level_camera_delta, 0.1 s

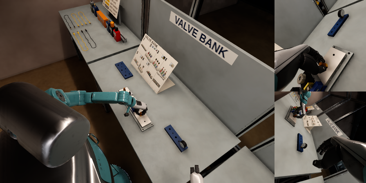R 275 804 120, 35 85 41, 1 -44 90, 30, tips 15 24 125, 24 69 125, 6 69 125. L 26 917 517, -1 100 -1, -97 -1 -24, 11, tips 15 -34 125, 24 -59 126, 7 -61 125. Base. Camera 977, 0 79 61, 100 0 0

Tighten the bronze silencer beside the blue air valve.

R500500500500500500501t500500500i500500500 L500500501501443500489t502490497i499506498m499505498 B500500500
